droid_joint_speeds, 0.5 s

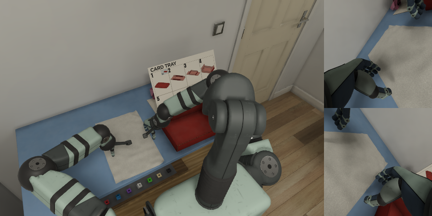R joints 120 10 48 105 47 14 -2, 524 -52 72, -4 -1 -100, 100 7 -4, 52, tips 13 7 105, 18 72 106, 3 72 105, -11 72 102. L joints 107 36 67 109 59 24 -25, 527 147 68, -4 1 -100, -100 8 4, 52, tips 12 -7 104, 18 -72 106, 3 -72 105, -11 -72 102. Torso joints 765. Base. Camera -87 206 911, 62 -33 -71, -47 -88 0

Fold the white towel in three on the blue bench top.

[0.03, 0.00, 0.02, 0.21, 0.06, 0.06, 0.16, 0.33, 0.000, 0.000, 0.000, 0.000, 0.000, 0.000, 0.000, 0.000, 0.000, 0.000, 0.000, 0.000, -0.01, 0.07, 0.03, 0.25, 0.12, 0.08, 0.18, 0.33, 0.002, 0.002, 0.000, 0.000, -0.002, 0.000, 0.000, 0.000, 0.000, 0.000, 0.000, 0.000, 0.004, 0.000, 0.000, 0.000]
